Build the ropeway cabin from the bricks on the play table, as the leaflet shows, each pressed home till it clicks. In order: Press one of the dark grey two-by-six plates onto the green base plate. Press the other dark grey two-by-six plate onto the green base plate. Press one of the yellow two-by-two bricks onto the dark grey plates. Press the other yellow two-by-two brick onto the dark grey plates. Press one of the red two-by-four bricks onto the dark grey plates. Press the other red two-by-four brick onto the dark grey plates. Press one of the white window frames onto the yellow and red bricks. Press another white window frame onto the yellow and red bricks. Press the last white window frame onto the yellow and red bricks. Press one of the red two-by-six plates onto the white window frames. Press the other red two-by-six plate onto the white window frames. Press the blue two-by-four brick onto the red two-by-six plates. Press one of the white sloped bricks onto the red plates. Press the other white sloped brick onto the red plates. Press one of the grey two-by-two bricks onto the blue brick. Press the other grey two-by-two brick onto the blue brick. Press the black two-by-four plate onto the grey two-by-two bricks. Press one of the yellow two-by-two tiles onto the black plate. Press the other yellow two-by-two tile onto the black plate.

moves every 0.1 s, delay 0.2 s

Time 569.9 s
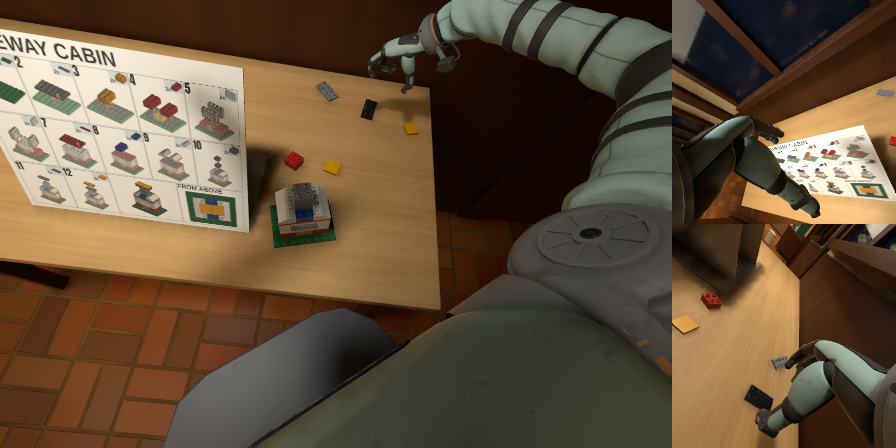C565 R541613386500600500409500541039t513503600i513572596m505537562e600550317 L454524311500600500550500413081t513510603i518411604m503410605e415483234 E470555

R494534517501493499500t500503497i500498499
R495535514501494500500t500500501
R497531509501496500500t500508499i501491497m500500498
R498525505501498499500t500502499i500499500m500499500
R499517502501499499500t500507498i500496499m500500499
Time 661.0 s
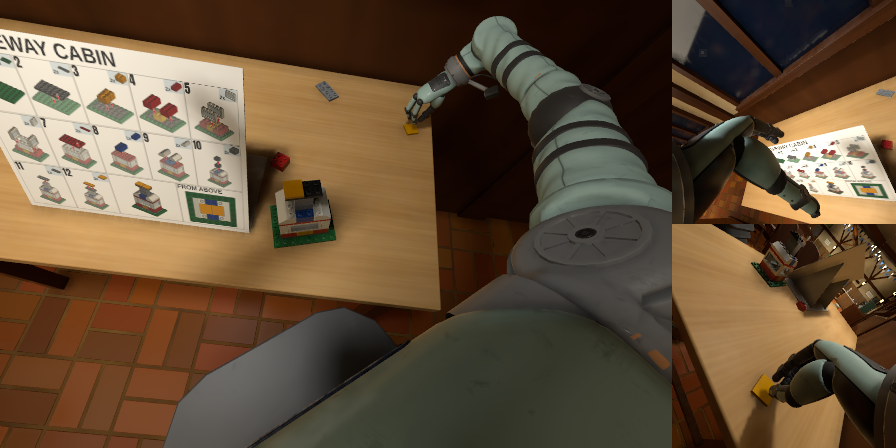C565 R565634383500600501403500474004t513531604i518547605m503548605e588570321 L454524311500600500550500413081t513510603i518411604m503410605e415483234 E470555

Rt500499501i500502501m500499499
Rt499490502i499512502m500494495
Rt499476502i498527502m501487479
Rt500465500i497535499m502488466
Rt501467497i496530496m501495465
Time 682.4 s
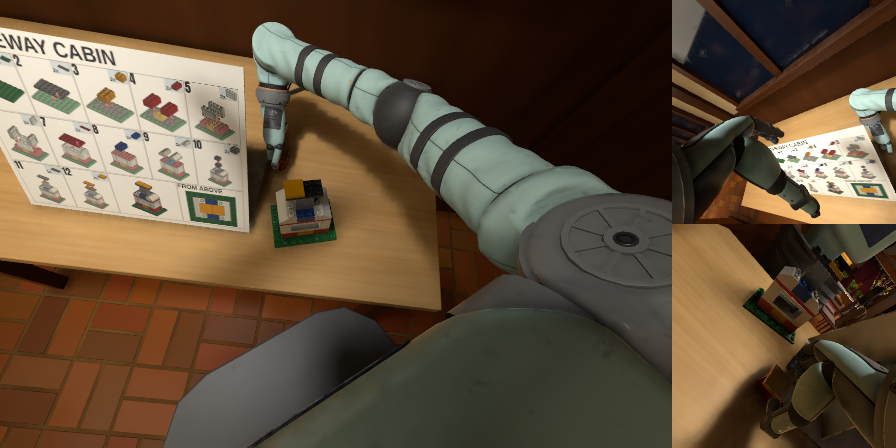C565 R483637350500600500490500401028t513511591i513567591m505537562e534577325 L454524311500600500550500413081t513510603i518411604m503410605e415483234 E470555

R501487498
R502486498
R502487499
R500490499
R499493499
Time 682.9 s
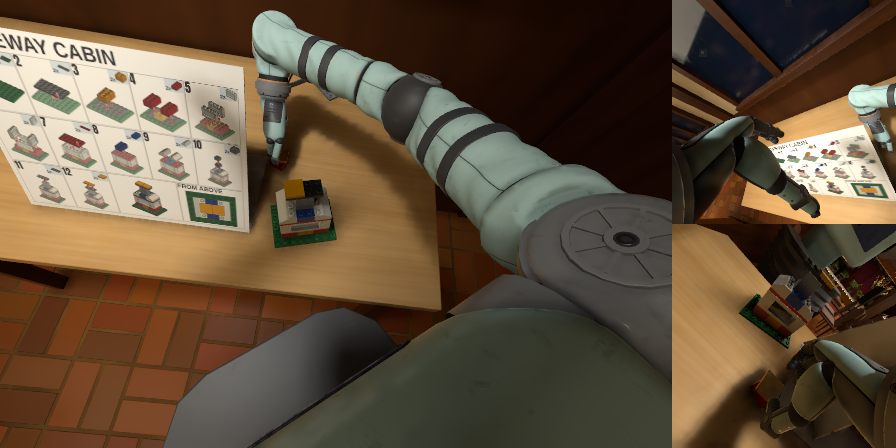C565 R483632350500600501490501401028t513511591i513567591m505537562e537576327 L454524311500600500550500413081t513510603i518411604m503410605e415483234 E470555

R500496498
hold
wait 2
Ri500501502m500500501
Rt501496506i500506508m499501510
Rt501489512i502514513m499508527
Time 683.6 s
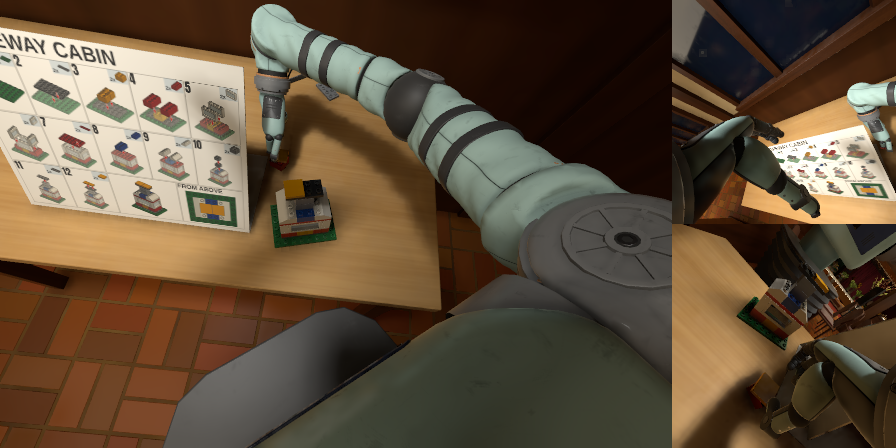C565 R483630350500600500490500401028t513511591i513567591m505537562e537575327 L454524311500600500550500413081t513510603i518411604m503410605e415483234 E470555

Rt500482512i503517510m498532539
Rt500482507i504513505m499550532
Rt501489502m499539518
Rt499496500i502503500m500524503
Rt499498500m500512500
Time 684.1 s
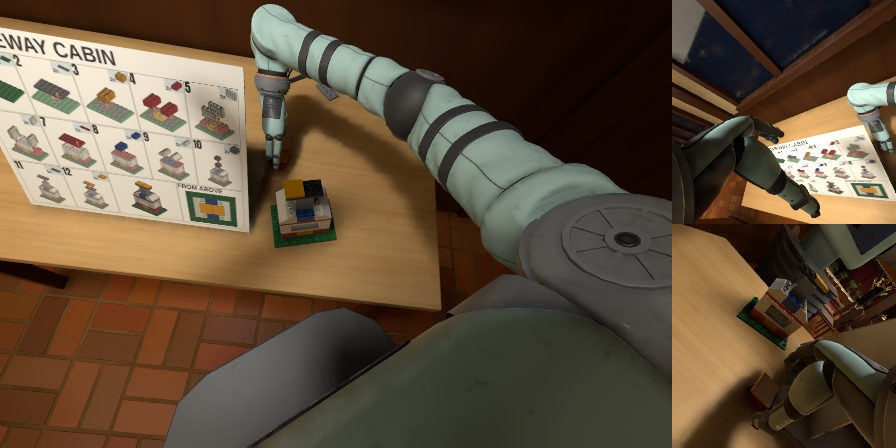C565 R483630350500600500490500401067t514495604i516586604m504562602e537575327 L454524311500600500550500413081t513510603i518411604m503410605e415483234 E470555

Rm500507499
R501499499t499506501i500495501m500494500
R501500499t499511501i500489501m500489500
R502502499t500513501i500488501m500489500
R502504498t500512500i500489500m500489500
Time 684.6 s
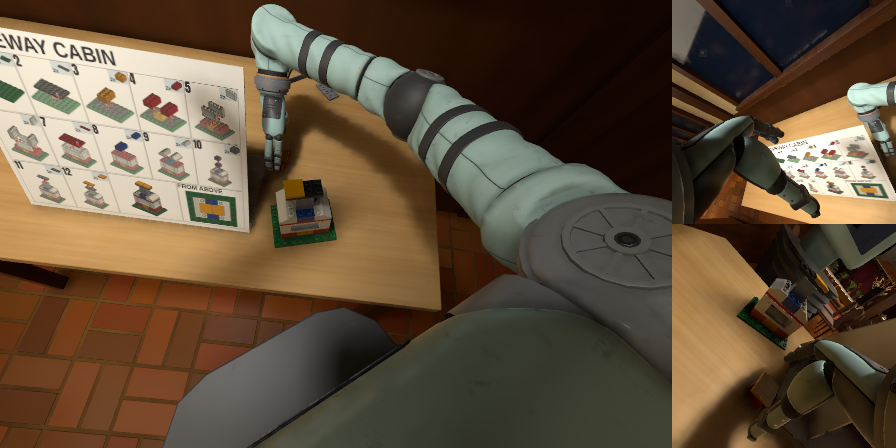C565 R483631350500600500490500401081t513491604i517588605m503587605e537575327 L454524311500600500550500413081t513510603i518411604m503410605e415483234 E470555

R502505498t500505500i500498500m500500499
R502506499t500504500i500498500m500498500
R501506499t500503500m500498500
R501504498t500504500i500497500m500495500
R501502498i500497500m500495500
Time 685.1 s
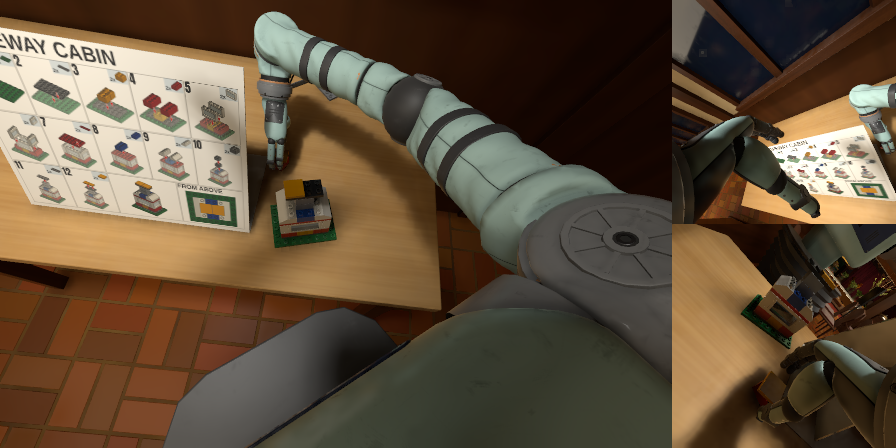C565 R484634350500600500490500401058t513505605i517575606m504576605e537576327 L454524311500600500550500413081t513510603i518411604m503410605e415483234 E470555

Ri500496500
Ri500501500m500499500
Rt500505500i500498500m500498500
Rt500501500m500499500
R500499499t500504500i500497500m500495500
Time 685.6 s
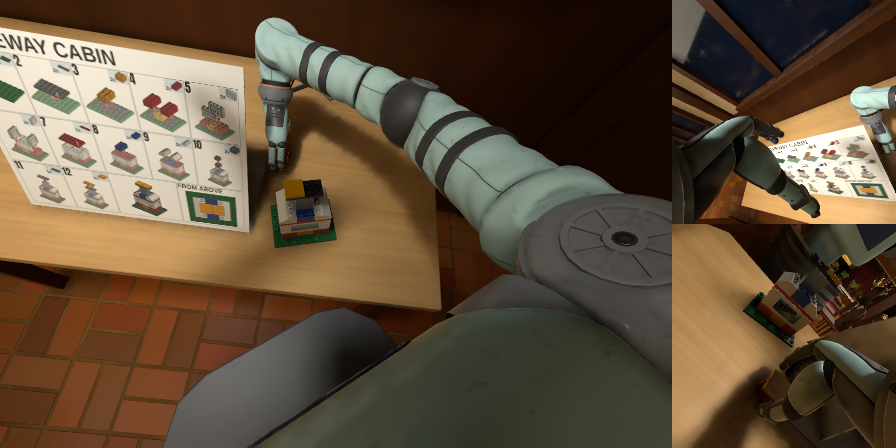C565 R484636350500600500490500401050t513509605i517572606m504570605e536577326 L454524311500600500550500413081t513510603i518411604m503410605e415483234 E470555

R499499498t500504500i501496500m500495500
R499499498i501496500m500495500
Rt500504500i500496500m500495500
Rt500504500i500495500m500495500
Rt500504500i500495500m500495500
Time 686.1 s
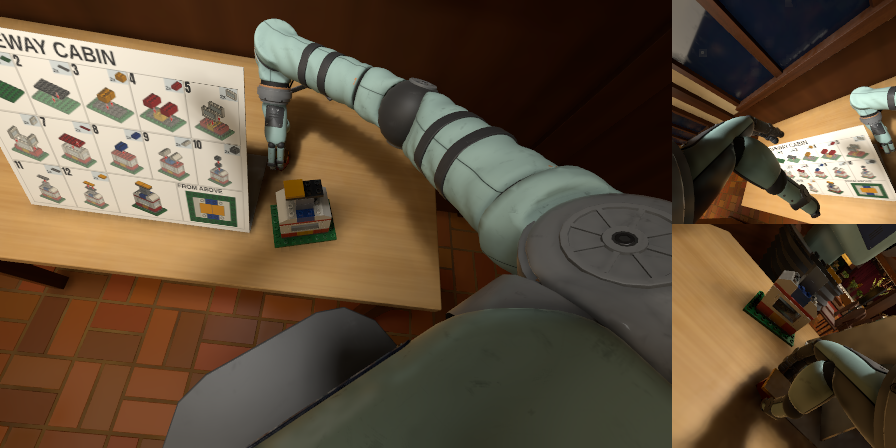C565 R484636350500600500490500401039t513514605i518567606m504564605e536577326 L454524311500600500550500413081t513510603i518411604m503410605e415483234 E470555

Rt500504500i500494500m500495500
Rt500504500i500494500m500495500
Rt500499500i500494500m500499500
Ri500493500
Rt500505499i500497499m500498499
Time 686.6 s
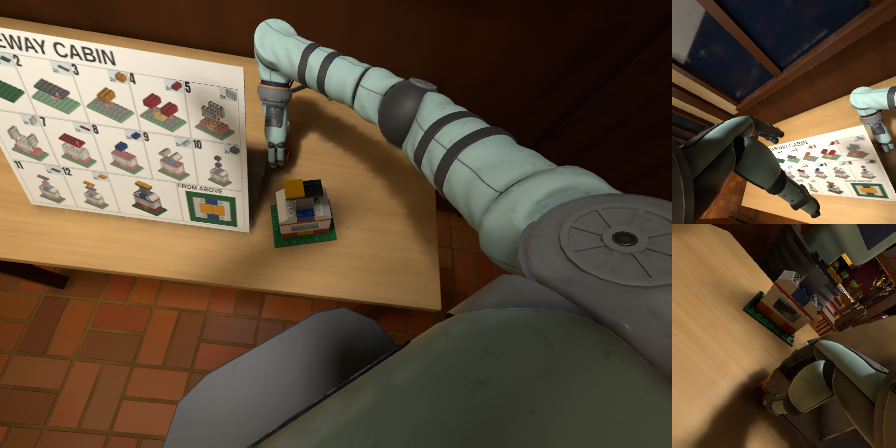C565 R484636350500600500490500401029t513518605i518560606m504559606e536577326 L454524311500600500550500413081t513510603i518411604m503410605e415483234 E470555

Rt501512498i500496499m500496499
Rt501518496i499493497m500494498
hold
Ri499491497m500494498
hold
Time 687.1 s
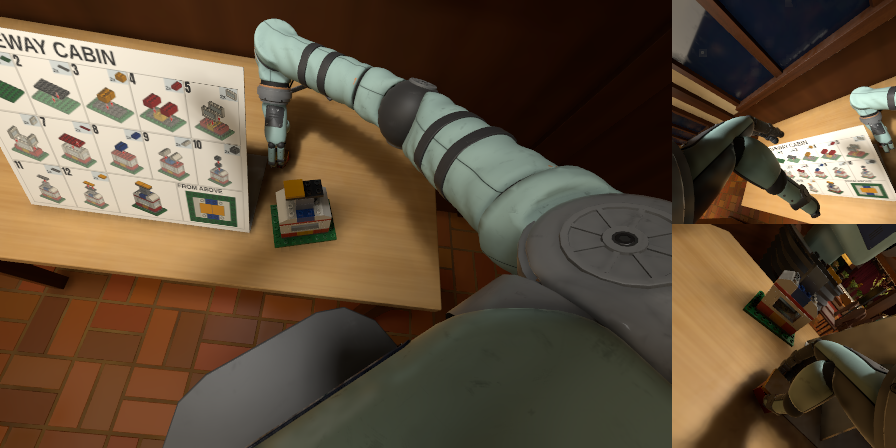C565 R484636350500600500490500401027t513519605i518558605m503558605e536577326 L454524311500600500550500413081t513510603i518411604m503410605e415483234 E470555

Ri500491498
hold
hold
R501493498
R503486497
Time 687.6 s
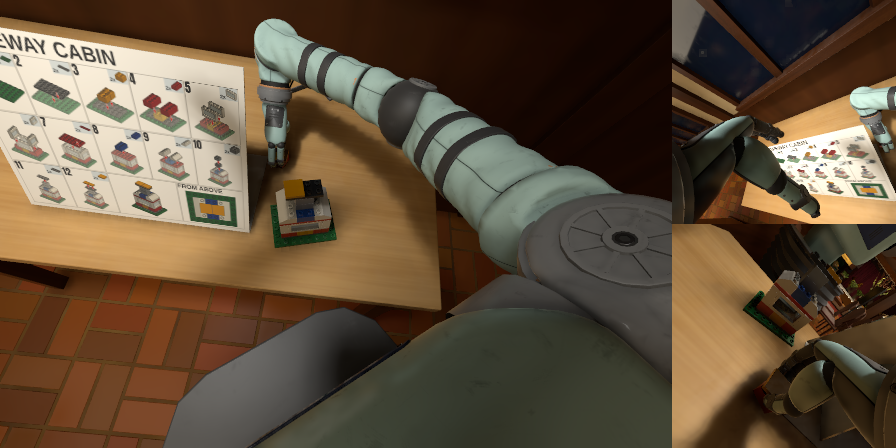C565 R484636350500600500490500401027t513519604i517558605m503558605e536577326 L454524311500600500550500413081t513510603i518411604m503410605e415483234 E470555

R507477494500499500500
R511470491500498500500
R517464488500497500500
R522460485499496500500
R523461480499494500500
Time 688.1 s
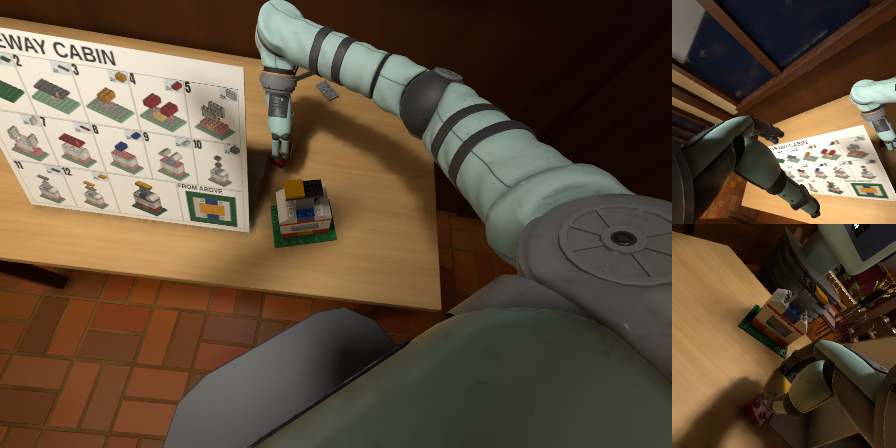C565 R487625347500600501492501400027t513519604i518558605m503558605e543574328 L454524311500600500550500413081t513510603i518411604m503410605e415483234 E470555

R522464475499493500500
R519466469498493499500
R515470465498492499500
R511476460499492500500
R508483457499492500500
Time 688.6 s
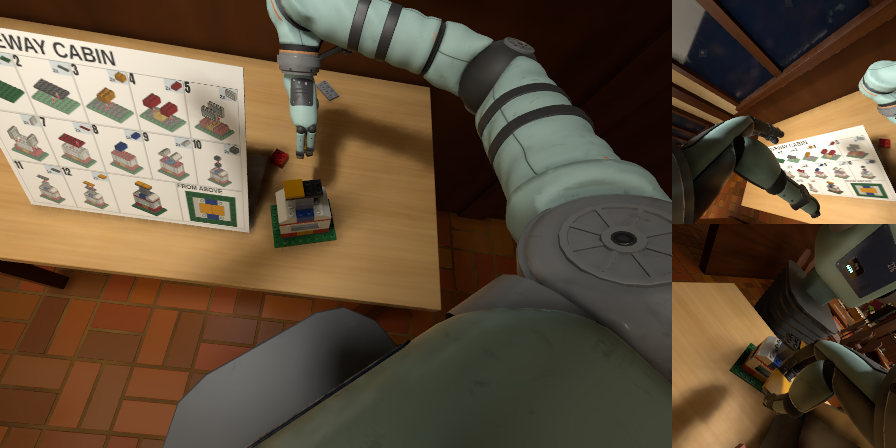C565 R499606334500600501504501400027t513519604i517558605m503558605e561564332 L454524311500600500550500413081t513510603i518411604m503410605e415483234 E470555

R505492460498493499500
R502499465498495499500
R500502476499497500500
R500503486499498500500
R500502492
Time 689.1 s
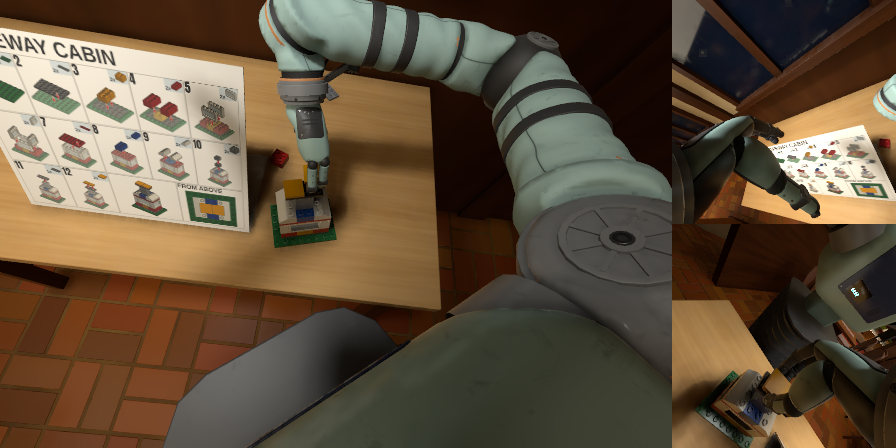C565 R502601314500600501516501401027t513519604i517558605m503558605e567562332 L454524311500600500550500413081t513510603i518411604m503410605e415483234 E470555

hold
hold
hold
R500501501500498500500
R501503503500496500500
R501504502500496500500
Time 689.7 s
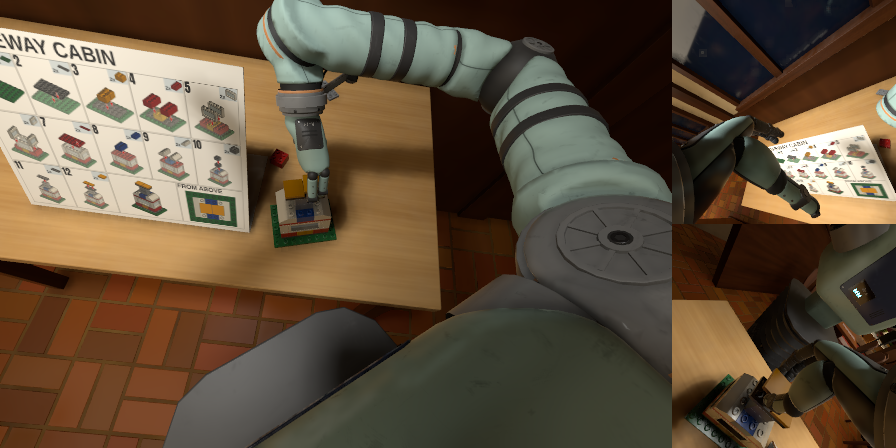C565 R502602312500600500517500402027t513519604i517558605m503558605e567563331 L454524311500600500550500413081t513510603i518411604m503410605e415483234 E470555

R501504501
R501502500501499500500
hold
R500498499
R500498499500500500500
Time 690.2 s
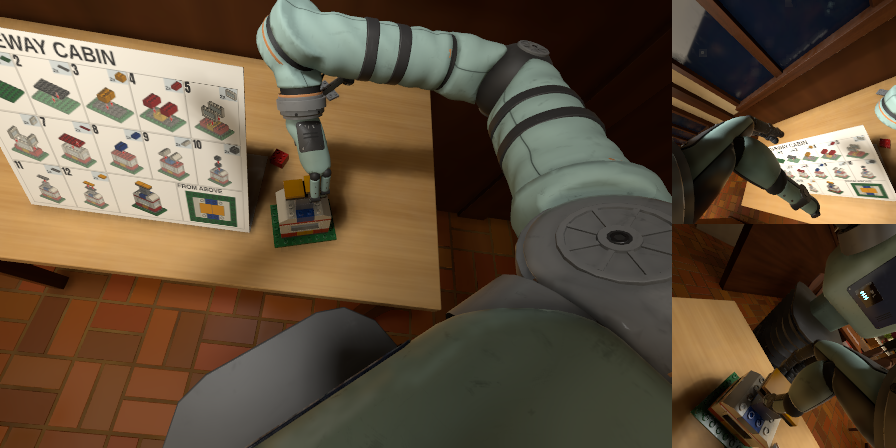C565 R502605313500600500522500403027t513519604i517558605m503558605e566564331 L454524311500600500550500413081t513510603i518411604m503410605e415483234 E470555

hold
R499499499
R499500500
R499500500
R499499499
hold
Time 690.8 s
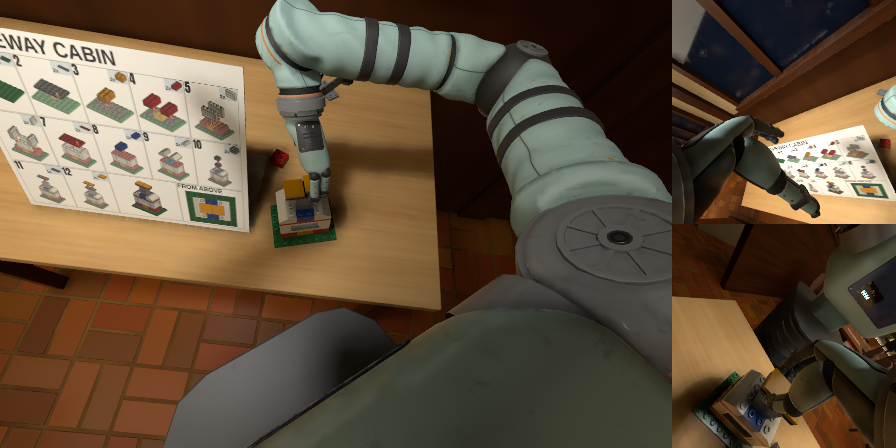C565 R502605314500600500523500403027t513519604i517558605m503558605e566564331 L454524311500600500550500413081t513510603i518411604m503410605e415483234 E470555

hold
R500499498
R500500497
R500500498
R500500499
hold
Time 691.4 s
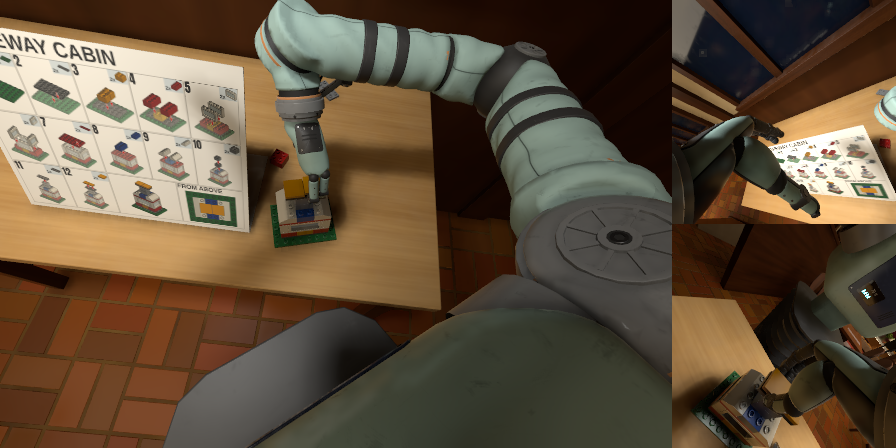C565 R502606313500600500523500403027t513519604i517558605m503558605e566565331 L454524311500600500550500413081t513510603i518411604m503410605e415483234 E470555

hold
R500499499t500514497m500493498
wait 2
R500500498
hold
R500500499
R500501499
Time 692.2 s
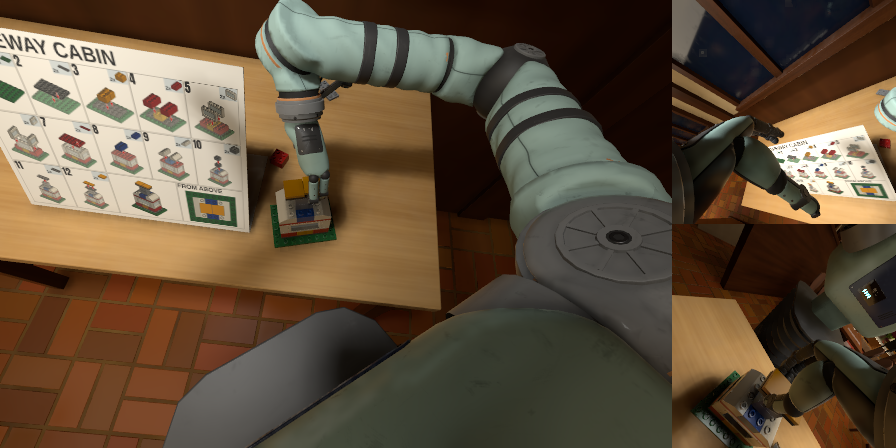C565 R502606313500600500523500403027t513518605i517558605m503557605e566565331 L454524311500600500550500413081t513510603i518411604m503410605e415483234 E470555

hold
hold
R500499499
hold
R500499499
hold
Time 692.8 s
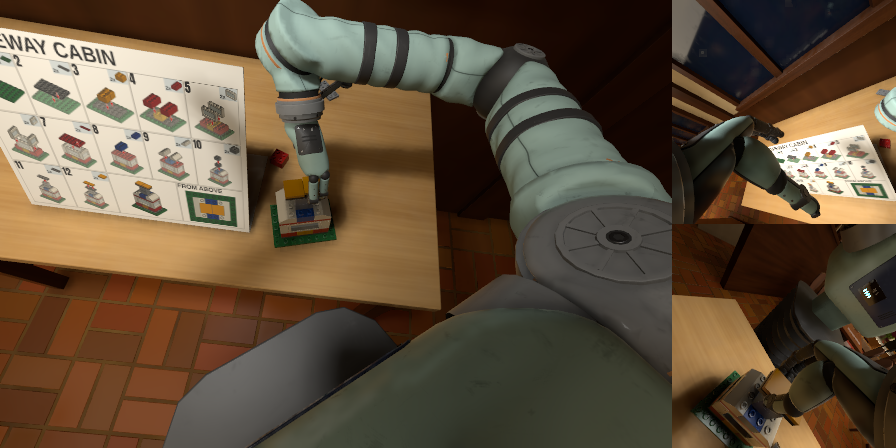C565 R502606313500600500523500403027t513518605i517558605m503557605e566565331 L454524311500600500550500413081t513510603i518411604m503410605e415483234 E470555

R500499499
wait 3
Rt500514497i500493499
Rt500507499i500496499m500497499
R500500499t500499500i500500499m500501500
R500501499i500501500
Rt500498500i500502500m500502500
Rt500498500i500502500m500502500
Rt500497500i500503500m500503500
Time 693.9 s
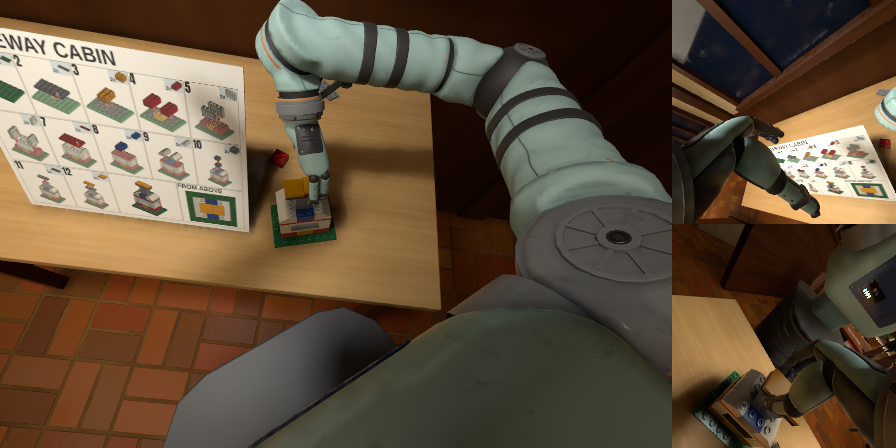C565 R502606313500600500523500403030t513517605i518559605m503559605e566565331 L454524311500600500550500413081t513510603i518411604m503410605e415483234 E470555

Rt500495500i500506500m500507500
Rt500496500
Rt500498500i500504500
hold
hold
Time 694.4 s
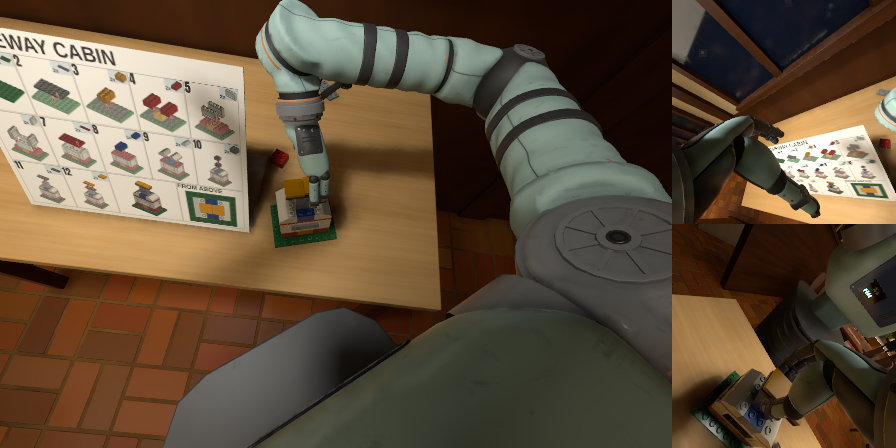C565 R502607313500600500523500403041t512512605i518565605m503566605e566565331 L454524311500600500550500413081t513510603i518411604m503410605e415483234 E470555

hold
hold
R500498498
hold
R500498499
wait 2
R500496499
R500494499
R500493499
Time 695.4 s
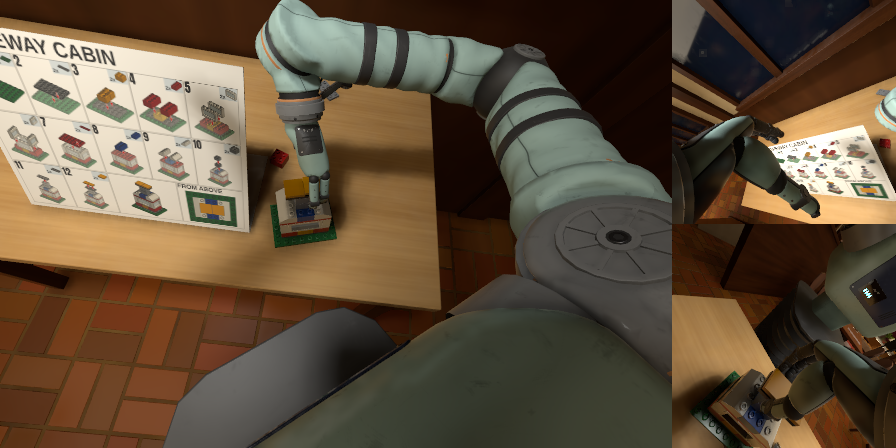C565 R502606313500600500523500403042t512512605i518566605m503566605e566565331 L454524311500600500550500413081t513510603i518411604m503410605e415483234 E470555

R499492499
R498493499
R498496499
R499497499
hold
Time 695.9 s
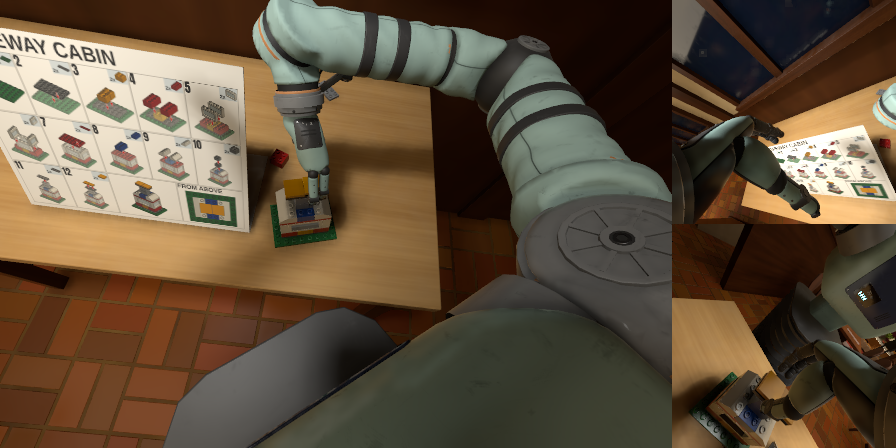C565 R502603313500600500523500403042t512512605i518566605m503566605e565563331 L454524311500600500550500413081t513510603i518411604m503410605e415483234 E470555

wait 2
Rt500507500i500495500m501495500
hold
Ri500495500m500495500
Rt500505500i500496500m500495500
Rt500505500i500496500m500495500
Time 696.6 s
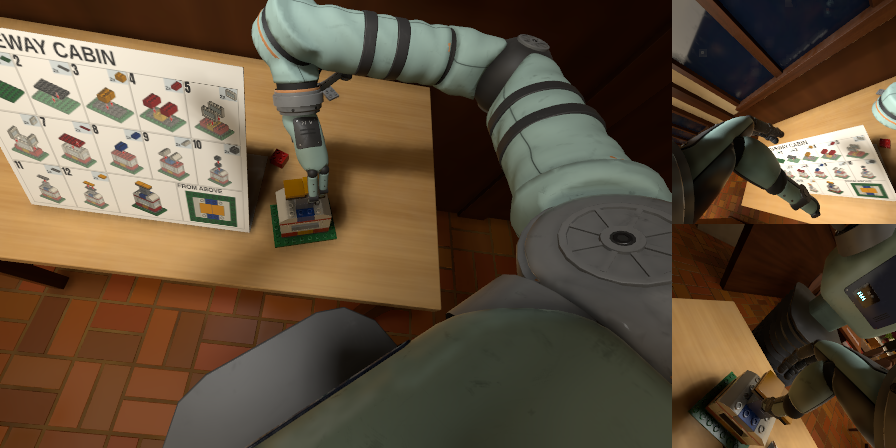C565 R501603313500600500523500403035t512516605i518563605m504563605e565563332 L454524311500600500550500413081t513510603i518411604m503410605e415483234 E470555

Rt500505500i500496500m500495500
Rt500505500i500496500m500495500
Rt500505500i500496500m500495500
Rt500505500i500496500m500495500
Rt500501499i500496500m500500499
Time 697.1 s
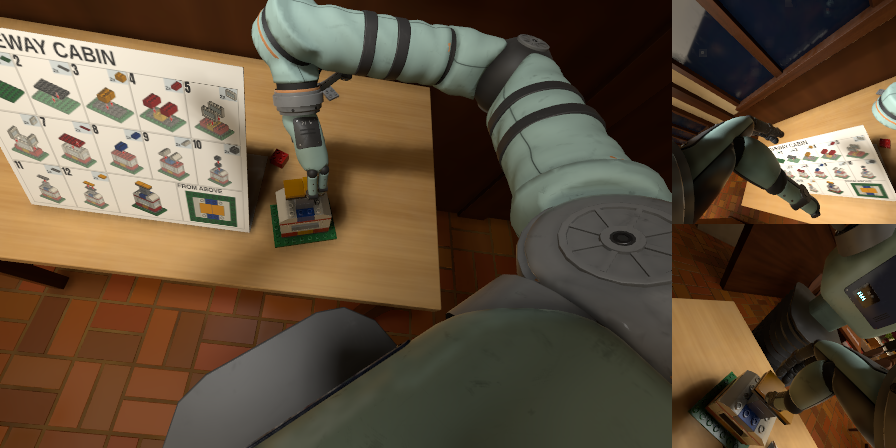C565 R501603313500600500523500403021t513523605i518557605m504556605e565563332 L454524311500600500550500413081t513510603i518411604m503410605e415483234 E470555

Rt500500499i500496500m500500499
Ri500495500
Ri500495500
Rt500505499i500497499m500498500
Rt502519494i499490496m500493498
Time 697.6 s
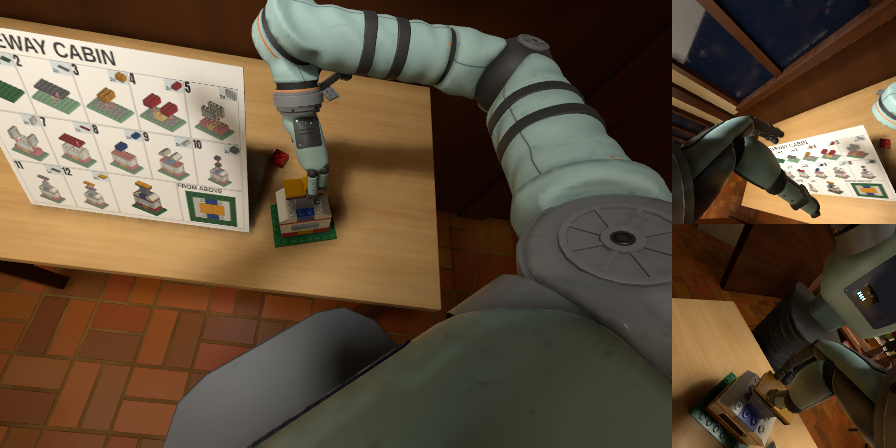C565 R501603313500600500523500403016t513525604i518551605m503555605e565563332 L454524311500600500550500413081t513510603i518411604m503410605e415483234 E470555

Rt504530486i499483491m500489495
Rt503524489i499486493m500491496
Ri500488494
Rt501491505i501503502m500502504
Rt502497502i502499500m500503503
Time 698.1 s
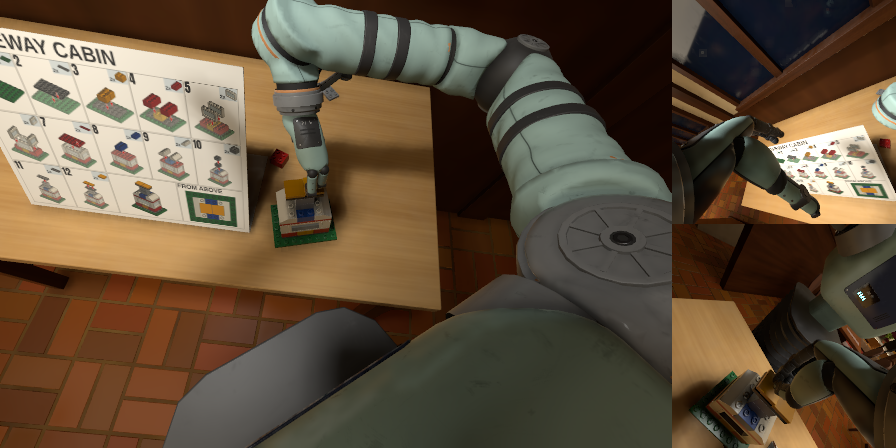C565 R501603313500600500523500403000t512540599i517544603m503546601e565563332 L454524311500600500550500413081t513510603i518411604m503410605e415483234 E470555

Rt503511496i500489496m500497500
Rt500493502i500504501m500502501
hold
hold
hold
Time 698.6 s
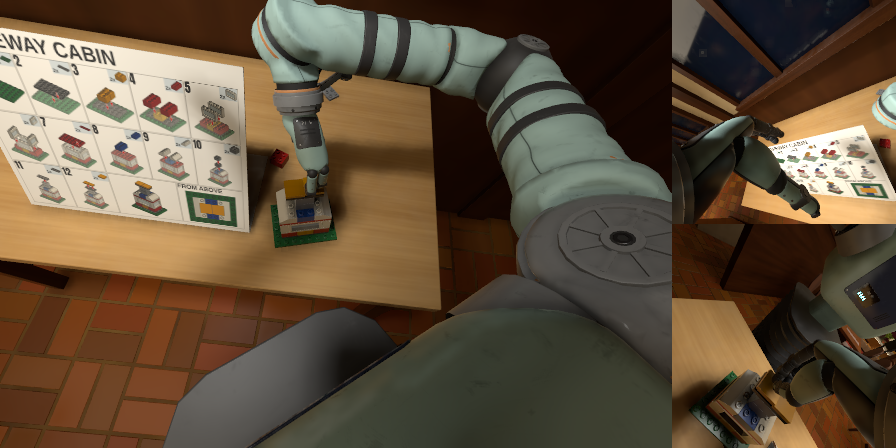C565 R501603313500600500523500403000t512538602i519544604m503546604e565563332 L454524311500600500550500413081t513510603i518411604m503410605e415483234 E470555

Rm500501500
hold
hold
R500500499t500498501
R500501499
R500502499
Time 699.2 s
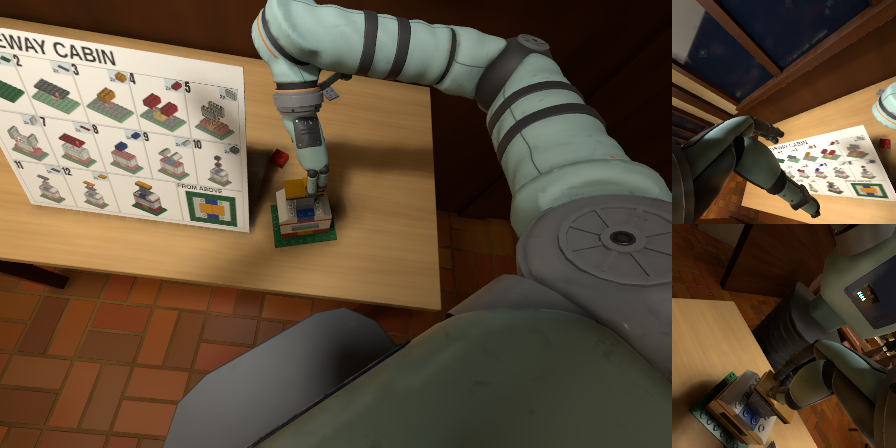C565 R501603313500600500523500403007t513530604i518550605m503550605e565563332 L454524311500600500550500413081t513510603i518411604m503410605e415483234 E470555

R500503499
R500504500
R500505500
R500505499
R500506499
